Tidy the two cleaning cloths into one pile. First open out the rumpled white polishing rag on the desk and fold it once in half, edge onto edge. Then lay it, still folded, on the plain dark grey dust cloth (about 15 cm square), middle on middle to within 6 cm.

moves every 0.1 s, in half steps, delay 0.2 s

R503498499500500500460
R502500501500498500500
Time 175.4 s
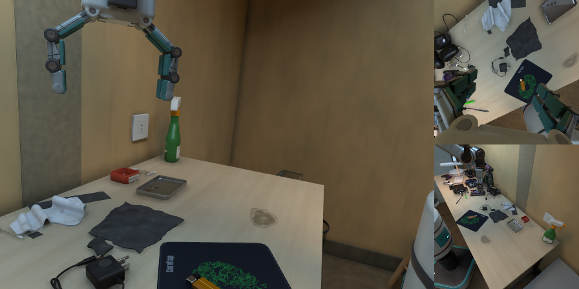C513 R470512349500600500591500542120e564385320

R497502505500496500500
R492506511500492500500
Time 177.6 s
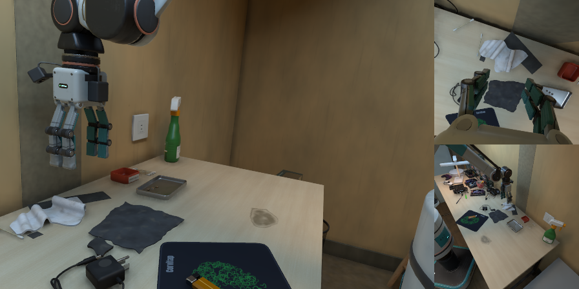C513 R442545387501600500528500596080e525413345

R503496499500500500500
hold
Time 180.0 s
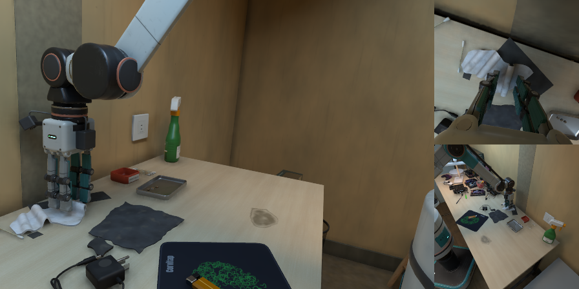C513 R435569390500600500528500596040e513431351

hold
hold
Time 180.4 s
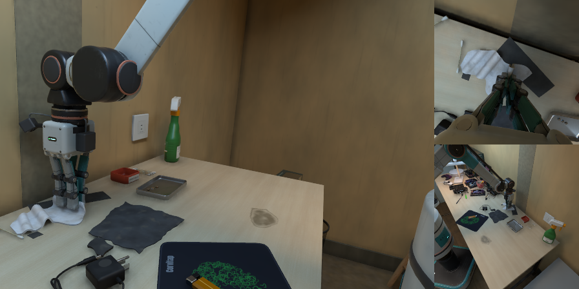C513 R435569390500600500528500596004e513431351

R500486500
R500474500
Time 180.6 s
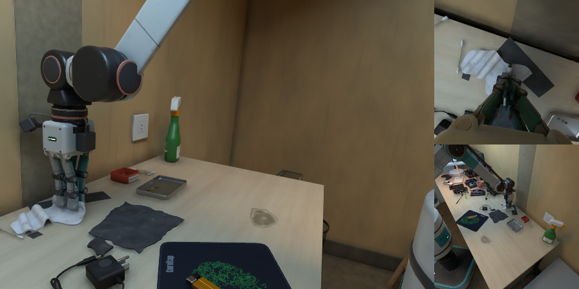C513 R435569390500600500528500596004e513431351

R500456500
R499440502
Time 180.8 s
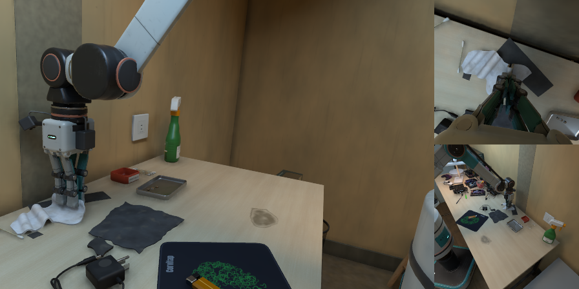C513 R434568390500600500528500596004e513431351

R503426502
R511418505
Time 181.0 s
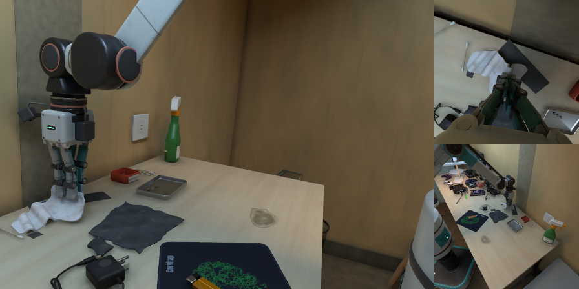C513 R434563390500600500528500596004e514428350

R525414505
R540418509
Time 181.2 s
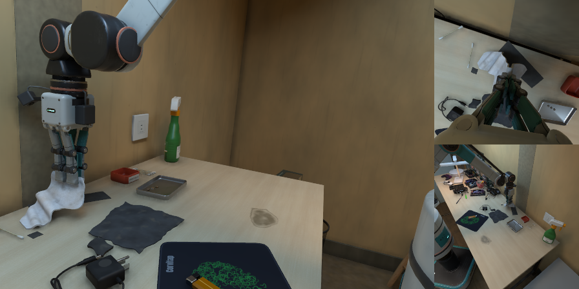C513 R434554390501600500528500596004e517424349

R559430514
R572444519
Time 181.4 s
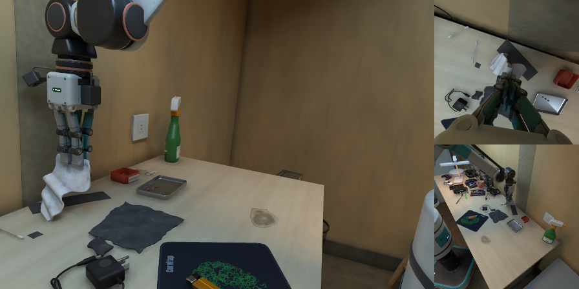C513 R438545391500600500528500596004e522417347

R584464522500502500500
R594480526500504500500
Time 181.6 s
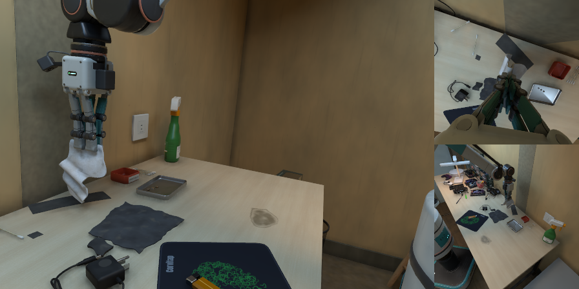C513 R444538393500600500528500596004e528411346

R600490528
R602496529501502498500
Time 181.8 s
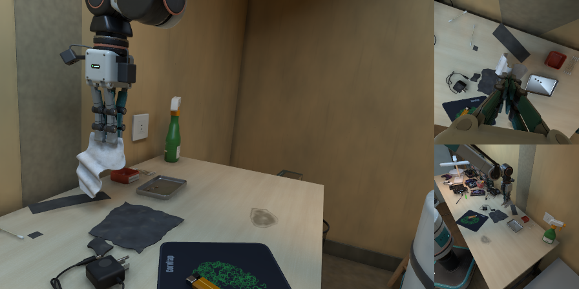C513 R454535396500600500529501596004e534406346

R602498529501504498500
R602498529
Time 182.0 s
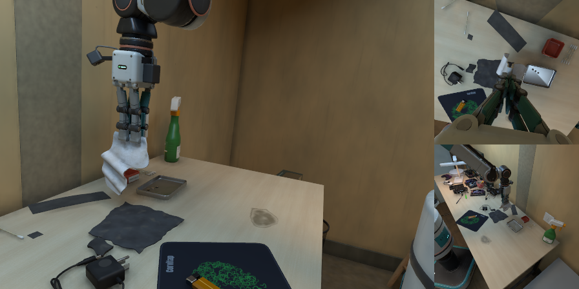C513 R465534399499600500530501596004e540402347

R602498529501502498500
R602500529501504498500
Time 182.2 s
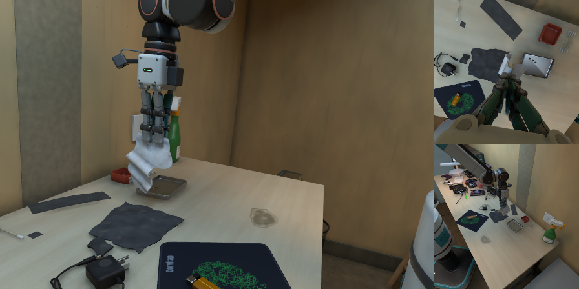C513 R473535402499600500531500595004e546399347

R602500529
R599500530500502500500
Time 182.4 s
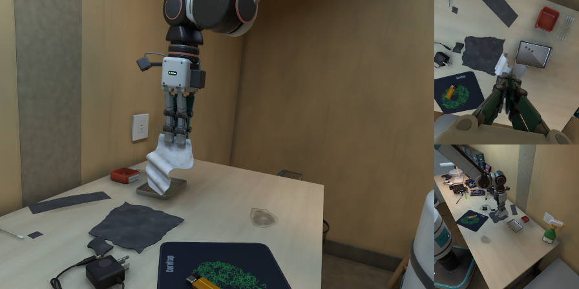C513 R487535406499600500532500595004e551397348

R588506532500504500500
R575516535
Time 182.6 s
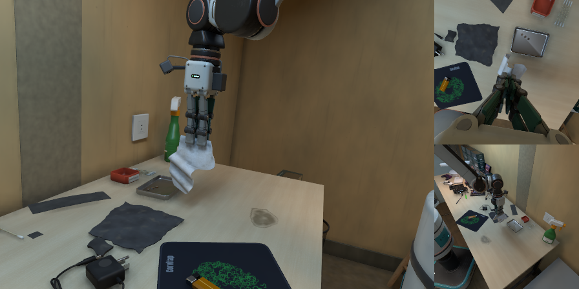C513 R499535409499600500533500594004e556395349

R557530537
R540540540
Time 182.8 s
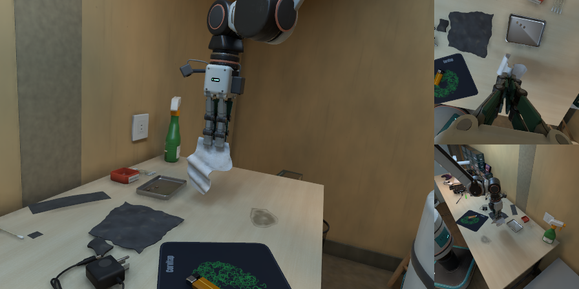C513 R508536413499600500534501594004e560394350

R528550544
R522554545
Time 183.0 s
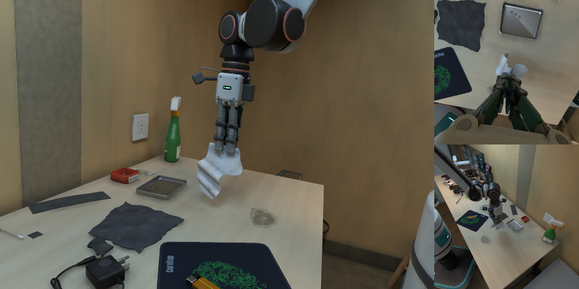C513 R513540417499600500534501594004e561395354

R518552541
R517550539
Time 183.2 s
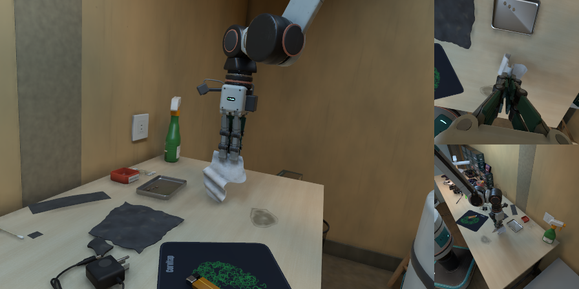C513 R516547423499600500534500594004e559399360

R513548534
R512546528
